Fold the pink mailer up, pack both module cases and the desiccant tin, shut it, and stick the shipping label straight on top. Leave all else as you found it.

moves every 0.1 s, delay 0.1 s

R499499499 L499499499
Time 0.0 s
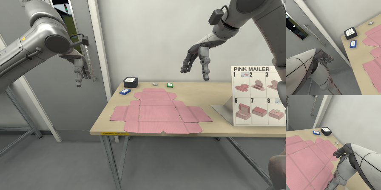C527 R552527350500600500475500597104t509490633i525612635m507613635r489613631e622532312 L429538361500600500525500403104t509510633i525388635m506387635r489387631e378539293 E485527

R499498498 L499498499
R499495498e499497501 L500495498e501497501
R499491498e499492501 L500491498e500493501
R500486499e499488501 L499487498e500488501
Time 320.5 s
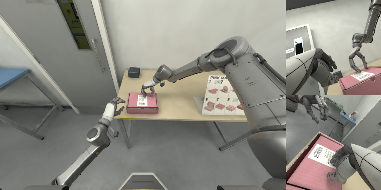C545 R510638385506600493402507518028t515527634i525573636m506571635r489574631e578538332 L466625349539553575500582442020t516468634i525431635m506432635r488431631e395640231 E500545

Rm500507503
R503498500m500508503
R509483499i500500499
R517470498m500507502
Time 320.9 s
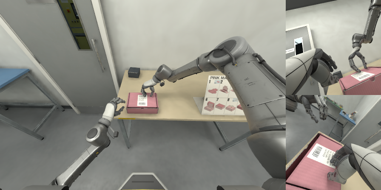C545 R511636385506600493402507518032t515528634i525574635m506577637r489574631e579536331 L466625349539553575500582442020t516468634i525431635m506432635r488431631e395640230 E500545

R530468495m500499499
R540476492m500496498e533489488
R546481493
R547483494m500498499e536497485
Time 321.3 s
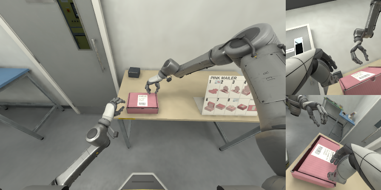C545 R525626383506600493402507518031t515528634i525574635m506575636r489574631e591528326 L466625349539553575500582442020t516468634i525431635m506432635r488431631e395640230 E500545

R546483494i500500501e534496484
R546483493
R546482493e532499482
R540484494e527501484
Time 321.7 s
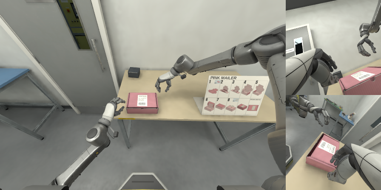C545 R544619380506600493402507518030t515528634i525574636m506574635r489574631e606526318 L466625349539553575500582442020t516468634i525431635m506432635r488431631e395640230 E500545

R525491496
hold
hold
hold
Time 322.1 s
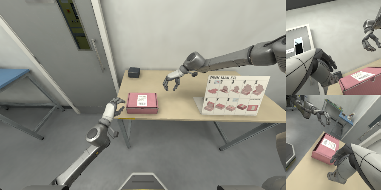C545 R550617380506600493402507518030t515528634i525574636m506574635r489574631e610526315 L466625349539553575500582442020t516468634i525431635m506432635r488431631e395640230 E500545

hold
hold
R501498497
hold
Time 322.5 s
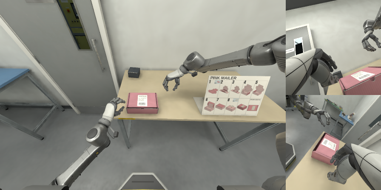C545 R550617379506600493402508518030t515528634i525574636m506574635r489574631e610526315 L466625349539553575500582442020t516468634i525431635m506432635r488431631e395640230 E500545

hold
R499499499
hold
Rt500499500i500501500r500501500 Lt500501500i500499500m500498500r500499500
R501496496t499496500i500504500m500503500r500504500 L496496496t499504500i500496500m500495500r500495500
R503492492t500499500i500501500m500501500r500501500 L490491492t500501500i500499500m500499500r500499500
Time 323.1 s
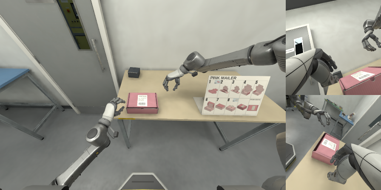C545 R550617379506600493402508518031t515527634i525574636m506575635r489575631e610525315 L466625349539553575500582442022t515468634i525431635m506431635r488430631e394640230 E500545

R504489489t499497500i500503500m500503500r500503500 L486488490t500503500i500497500m500497500r500497500
R505489488t500499500i500501500m500501500r500501500 L485487489t500501500i500499500m500499500r500499500
R504489488t499496500i500504500m500504500r500504500 L485487489t499504500i500496500m500496500r500496500
R505490489t500499500i500500499m501500500r500501500 L485487490t500501500i500499500m500499500r500499500
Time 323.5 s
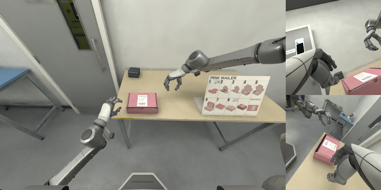C545 R552612375506600493402508518038t514523634i525578636m506578635r489579631e613521311 L460620345539553575500582442029t515472634i525427635m506427635r488426631e388636227 E500545

R504490489t499497500i500503500m500503500r500503500 L485487490t499503500i500497500m500497500r500497500
R505489490t500499500i500501500m500501500r500501500 L485487489t500501500i500499500m500499500r500499500e482487494
R505489489t499496500i500504500m500504500r500504500e507497493 L485487489t499504500i500496500m500496500r500496500
R505490489t499494500i500506500m500506500r500506500e507498493 L486487490t499506500i500494500m500494500r500494500
